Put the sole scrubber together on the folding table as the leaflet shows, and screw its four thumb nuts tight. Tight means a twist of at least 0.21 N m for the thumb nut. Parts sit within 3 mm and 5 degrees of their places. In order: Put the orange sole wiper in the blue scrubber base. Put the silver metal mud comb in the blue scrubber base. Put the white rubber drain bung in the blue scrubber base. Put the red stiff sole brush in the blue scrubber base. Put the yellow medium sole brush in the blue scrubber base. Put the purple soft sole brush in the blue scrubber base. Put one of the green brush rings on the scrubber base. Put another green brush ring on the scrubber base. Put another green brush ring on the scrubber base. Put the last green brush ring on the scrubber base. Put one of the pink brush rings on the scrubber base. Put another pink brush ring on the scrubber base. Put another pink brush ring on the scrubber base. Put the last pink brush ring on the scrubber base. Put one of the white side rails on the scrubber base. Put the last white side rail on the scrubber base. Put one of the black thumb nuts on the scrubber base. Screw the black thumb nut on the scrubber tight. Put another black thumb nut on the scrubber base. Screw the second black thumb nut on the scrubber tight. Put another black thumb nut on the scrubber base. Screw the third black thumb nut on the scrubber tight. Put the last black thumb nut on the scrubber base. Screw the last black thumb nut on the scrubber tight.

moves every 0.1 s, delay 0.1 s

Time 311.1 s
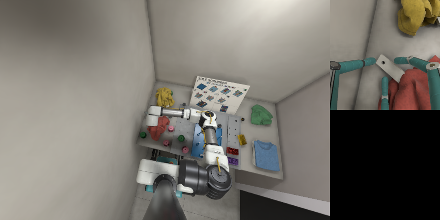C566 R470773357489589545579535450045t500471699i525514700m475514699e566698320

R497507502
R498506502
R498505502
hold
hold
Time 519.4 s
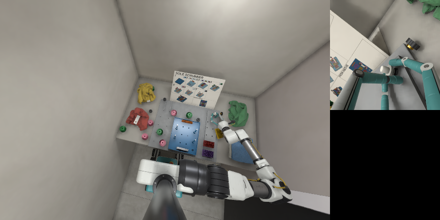C566 R612770363493551586505586449035t500534676i516507699m483510699e636690224

Rt500502498i504504499m496504499
Rt500503496m496503499
Rt500504496i504502499m495502499
Rt500504495i508503500m492503500
Ri507502501m495502501
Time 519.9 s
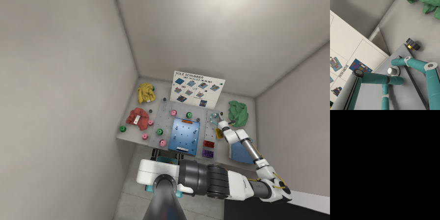C566 R612770363492551586505586450044t500536674i521511698m478513698e636690223

Rt500504497i505502501m497501501
Rt500503500
Rt500503501
Rt500502501
Rt500501501
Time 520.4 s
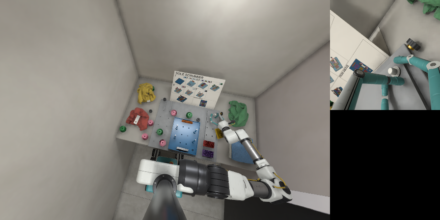C566 R612770363492551586505586450051t500537674i526513699m475514699e636690224

Rt500499501
Rt500498501
Rt500497501
Rt500498500
hold
R498496499499500499500t500501499
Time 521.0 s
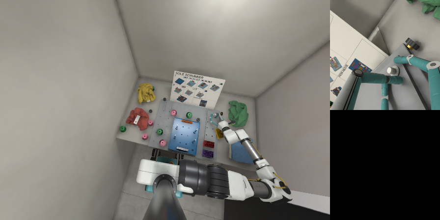C566 R612770363493551586505586449048t500534675i526513699m475514699e636690223

R498492498498500499500t500503498
R498486498497499498500t500504498
R498481498496499498500t500502499
R498478498495499497500t500500501i499501500
R498478497495499498500t500498501
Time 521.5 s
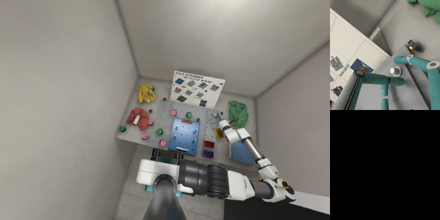C566 R612767362493554584507584446051t500537673i526513699m475514699e637686224

R498484497496499498500
Ri499501501
R498496498
hold
hold
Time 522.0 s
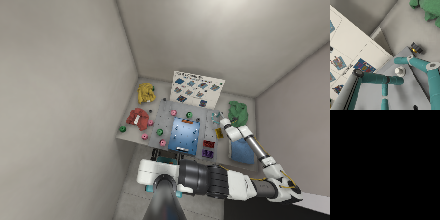C566 R612763361493558581509581443049t500535674i525514700m475514699e639680225

hold
R498498500497499499500t500450525i495497500m506497501
R499497500494497498500t500440525i499499499m501500500
R500495501490496496500i505503500m496503500
R500494500487495494500t500473503m493504500
R500493500485493493500
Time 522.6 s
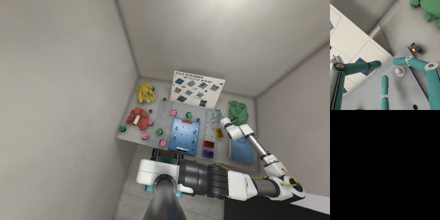C566 R612762361493564577513577437042t500477699i526515699m474515699e641675229

R499493500483492492500
R498493501481491492500
R497493502480491492500
R497492502480491492500
R498492502480491492500e495516529
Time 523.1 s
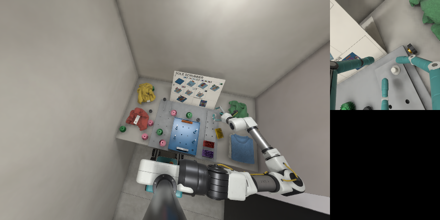C566 R613761361493581558528557423054t500467699i529517700m471517700e641678237

R498493502480491492500
R498495502481491492500
R498499503481490493500
R498502503481489493500
R499505503481488494500
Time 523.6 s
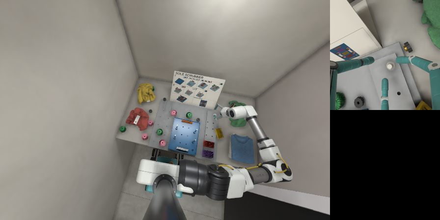C566 R612761360496593536542534416054t500467699i529517700m471517700e638684248

R498507503482487495500
R498508502483488496500
R498508502485489496500
R498507502487491497500
R498505501490492497500
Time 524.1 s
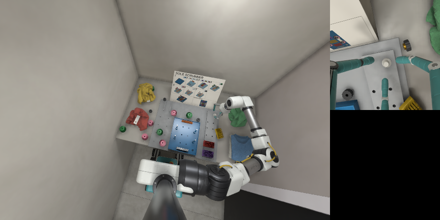C566 R612765360498600510559509420054t500467699i529517700m471517700e632690266

R498504501492494498500
R499503500494495498500
hold
hold
hold
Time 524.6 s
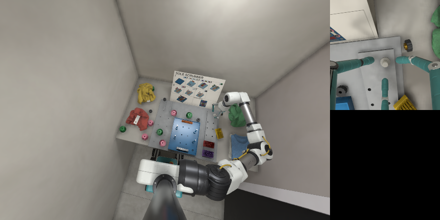C566 R612767360500600500565500424054t500467699i529517700m471517700e630690271

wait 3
R499498500
hold
hold
R499500499t500505500i495497500m505497500
R499502499t500510500i490494500m510494500
R500504499t500511500i489494500m511494500
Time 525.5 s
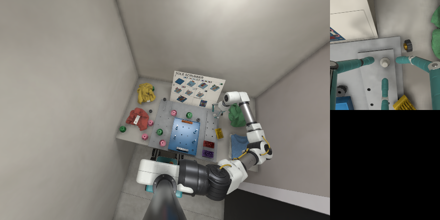C566 R612767360500600500565499424048t500470699i526515700m474515700e630691271

R500505500t500511501i495497500m509495500
R499506500t500504499i494496498m506496498
R498507500t500501500i498499500m502499500
R498507500t500503499i497498499m503498499
R499506499t500510498i492495497m509495497
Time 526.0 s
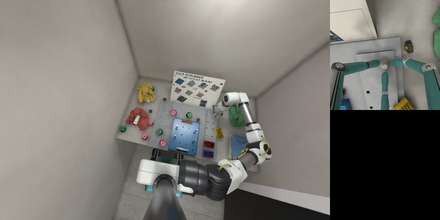C566 R613770360500600500565499424024t500480699i516509699m485509699e629692271

R499505499t500499500i500500501m500500501
R499504499t500503499i493496499m506497499
R499503499t500495502i504502502m494503502
R499502499t500499501i502501501m496502501
Rm495503501
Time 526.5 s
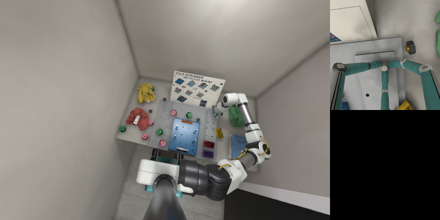C566 R613773360500600500565499424017t500484699i512507699m488507699e629692271

hold
hold
Rt500502500i497499500m502499500
Rt500505500i495497500m504498500
hold
Rt500505500i496497500m504498500
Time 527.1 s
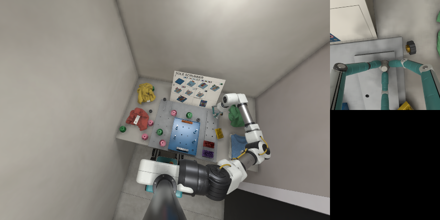C566 R613773360500600500565499424016t500486699i512507700m487508699e629692271

Rt500499500m504498500
Rt500507497i490494496m508495497
Rt500514494i482489491m516491492
Rt500520492i476486488m522487489
Ri476485488m523487489
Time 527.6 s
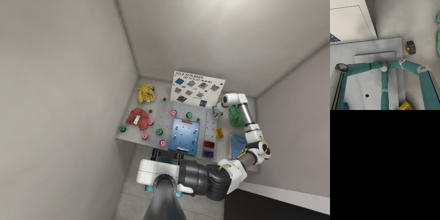C566 R613773360501600500565499424012t500487699i510507700m489506699e629692271

Rm524487489
Ri475484487
Rt500520492m525486488
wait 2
R499496500
R499493500
R499489500
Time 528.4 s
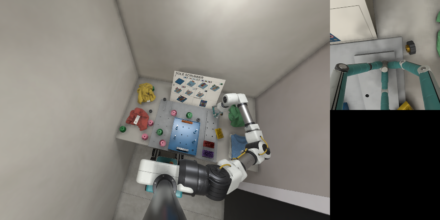C566 R613772360500600500565499424012t500488698i509507700m489506699e629692271

R499488499
R499490499
hold
hold
hold
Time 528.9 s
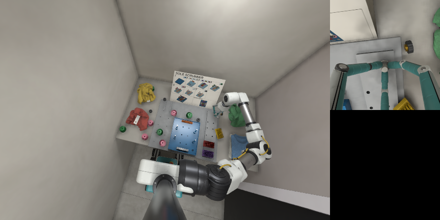C566 R613770360500600500565499424012t500488698i509507700m489506699e629691271

hold
R499497499e499497500
R499491499e500490501
R499483500e501480501
R499474500e502472501
R499467500e503466501
R499467499e502467500
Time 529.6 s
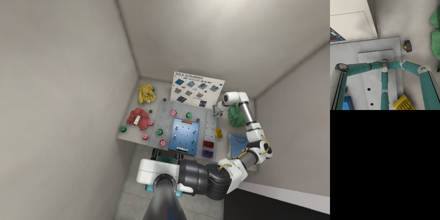C566 R613769361500600500565499424012t500488698i509507700m489506699e630688273

R499470499e501468500
R499470499e501469500
R499471499e501470500
R499472499e501471500
R499473499e500472500
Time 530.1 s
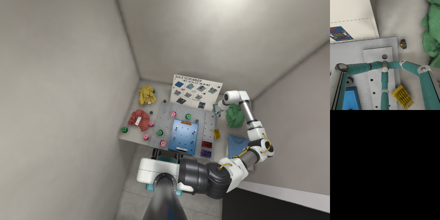C566 R613768362500600500565500424012t500488698i509507700m489506699e630688274

R499472499e500470500
R499472499e500469500
R499476499e500470501
R499483499
hold
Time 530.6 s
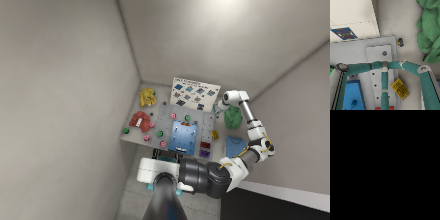C566 R613769363501600500565499424012t500488698i509507700m489506699e631686275

hold
hold
R493497492
R487497484
R480497473
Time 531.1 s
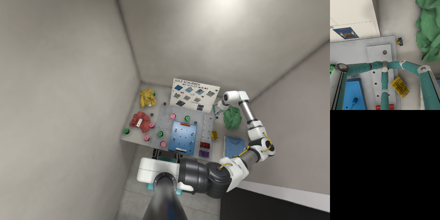C566 R612769361501600500565499424012t500488698i509507700m489506699e631686273

R474497465
R468498458
R464499453
R462499450
R461498449
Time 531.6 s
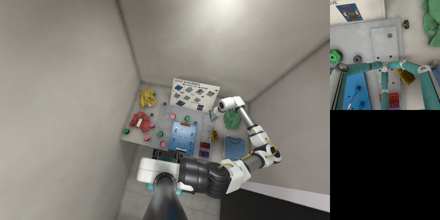C566 R601769347501600500565500424012t500488698i509508700m489506699e635685266

R461498450
R461498450
R462499451
R462499451
R463499450
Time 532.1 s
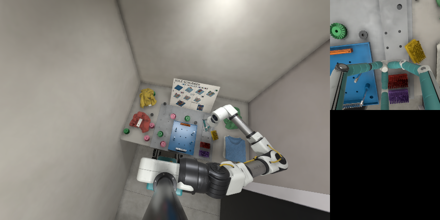C566 R585769326501600500565500424012t500488698i509508700m489506699e638683255

R463498449
R463498448
R462498448
R462498448
R462499449
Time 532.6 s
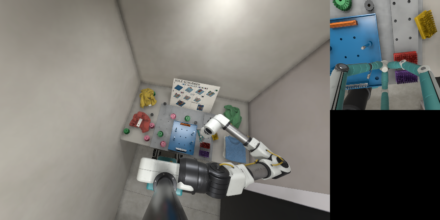C566 R570769305501600500565500424012t500488698i509508700m489506699e639684251

R463500449
R464503451e496510496
R471517460
R478532471
R487543484499500500500
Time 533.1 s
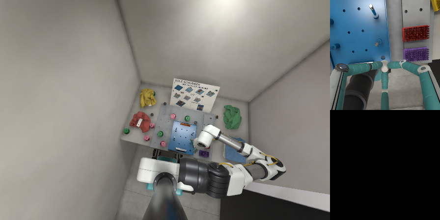C566 R558774288501600500565500424012t500488698i509508700m489506699e636690250

R494545492
R497541498
R499535500
R499527500
R499520499
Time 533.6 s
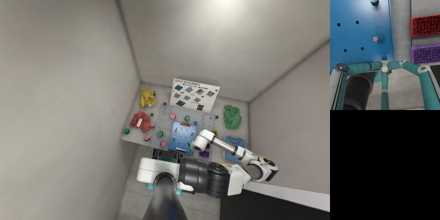C566 R556790286501600499565499424012t500488698i509508700m489506699e633697249

hold
R499505499
hold
hold
hold
R499500500
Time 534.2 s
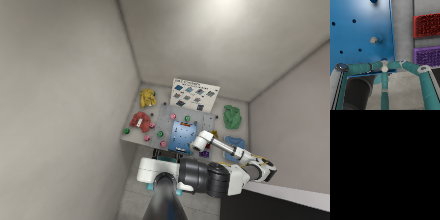C566 R556793286501600499565499424012t500488698i509508700m489506699e633698248

R498502500500500499500
R498504500
R497505500500500498500
R497506501500500498500
R497506501499500497500
R498507500499500497500
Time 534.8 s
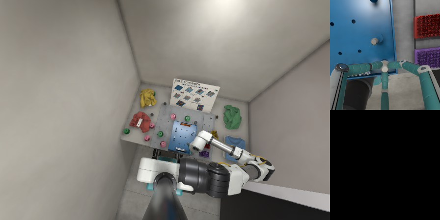C566 R556795287502600499565498424012t500488698i510508700m489506699e631700249

R498507500499500497500
R498507500
R498506499499500498500
R498505499
R498505499
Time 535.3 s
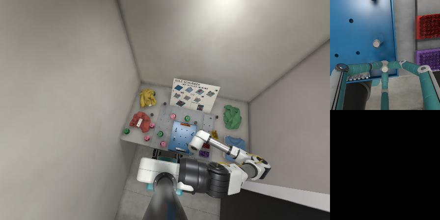C566 R556798287505600498565495424012t500488698i510508700m489506699e629703251

hold
R498502500
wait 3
R498502500
hold
R498503500
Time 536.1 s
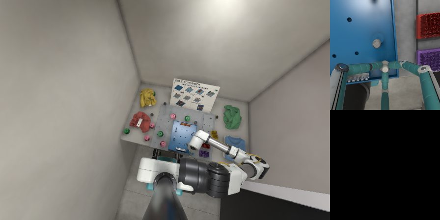C566 R556799287506600497565494424012t500489698i510508700m489507699e629704251

hold
R498503500
hold
R499503501
hold
hold
R499501500
R498500500
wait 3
Rt500516494i477484488m523486489
Rt500508498i488490494m513492495
Rt500498501i500497499m501499499
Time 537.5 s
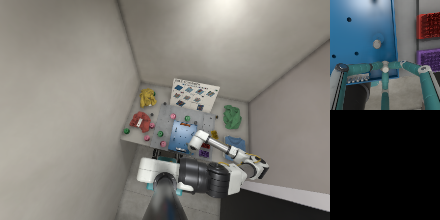C566 R556800287506600497565494424012t500489698i510509700m489507699e628704251

Rt500494502i505500500m497501500
Rt500494502i505500500m496501500
Rt500493502i506500500
Rt500498500m499501500
Ri501500500
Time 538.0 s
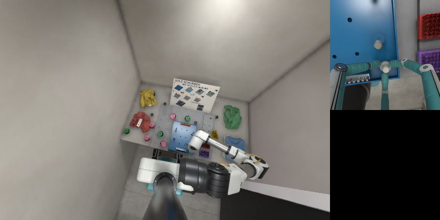C566 R556800287506600497565494424021t500483700i515508700m485508699e628704251

Rt500501499i499500500
Rt500501500
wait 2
R499497499
R499496499501500501500
R499493499501500502500
R499492499501500502500
R499491499501500502500
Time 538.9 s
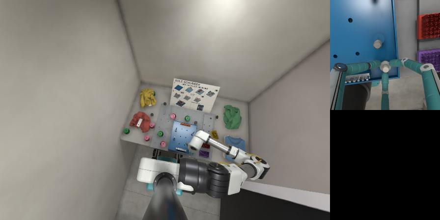C566 R556799287505600498565495424021t500483700i515508699m486509699e629704251

R499491499501500502500
R500491499501500502500
R500492498501500502500
R499494499501500502500
R499496499
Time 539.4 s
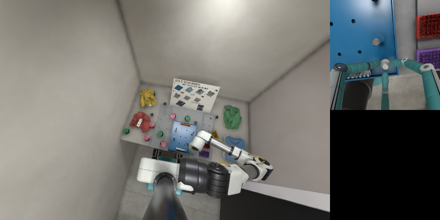C566 R556796287502600499565498424021t500483700i515508699m486509699e631700249

R499497499
hold
hold
hold
Rt500503500i498499500m502499500
Rt500505500i496498500m503498500
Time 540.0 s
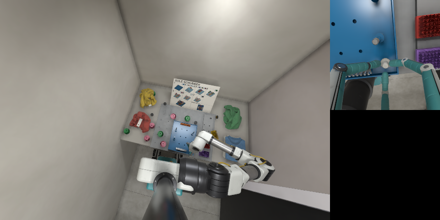C566 R556795287501600500565499424020t500484700i515508699m486509699e632699249

Rt500505500i496498500m503498500
Rt500505500i496498500m503498500
Rt500505500i496498500m504498500
Rt500505500i496498500m503498500
Rt500505500i496498500m504498500
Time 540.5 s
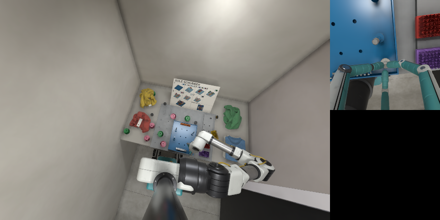C566 R556795287501600500565499424007t500492700i509505699m491506699e632699249

Rt500505500i496498500m504498500
Ri496498500m503498500
Ri496497500m504497500
Rm504497500
Rt500507497i493495496m507496497
Rt500520492i477487488m522487489
Rt500533483i461478475m537478476
Rt500540477i452472466m547472466
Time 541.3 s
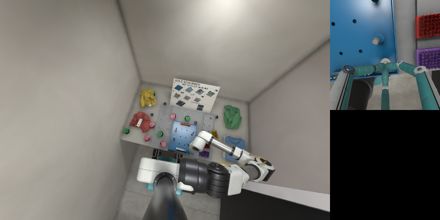C566 R556795287501600500565499424000t500499698i504504699m497504699e632700249

R499500499
R500501499
R500502498
R500502499
R499502499t500536480
R499503499
hold
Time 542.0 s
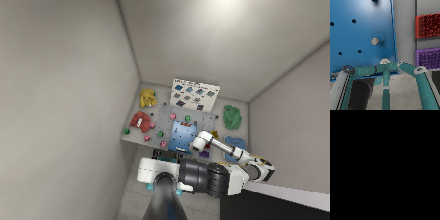C566 R556796287501600500565499424000t500500698i504504699m497505699e632699248

R499504499
R499505499
R499506499
R499507498
R499508498
